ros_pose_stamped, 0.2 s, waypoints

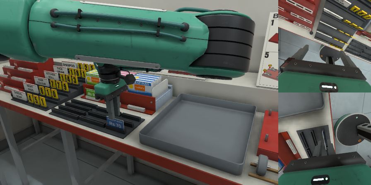R 373 -324 893, 1 0 -100, -97 23 -1, 20. L 557 249 1102, 0 0 -100, 0 -100 0, 110. Base. Camera -194 -627 1226, 87 32 -38, 33 -94 -5
right_pose: {position: {x: 0.3733, y: -0.3243, z: 0.8927}, orientation: {x: -0.622, y: 0.783, z: -0.002, w: 0.004}}
right_gripper: {position: 0.0204}
left_pose: {position: {x: 0.5572, y: 0.2486, z: 1.1018}, orientation: {x: -1.000, y: 0.000, z: 0.001, w: 0.000}}
left_gripper: {position: 0.1100}
base: {forward: 0.0000, left: 0.0000, turn_left: 0.000}

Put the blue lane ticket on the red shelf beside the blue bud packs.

right_pose: {position: {x: 0.3738, y: -0.3242, z: 0.8847}, orientation: {x: -0.622, y: 0.783, z: -0.003, w: 0.005}}
left_pose: {position: {x: 0.5573, y: 0.2486, z: 1.1017}, orientation: {x: -1.000, y: 0.000, z: 0.001, w: 0.000}}
base: {forward: 0.0000, left: 0.0001, turn_left: 0.000}
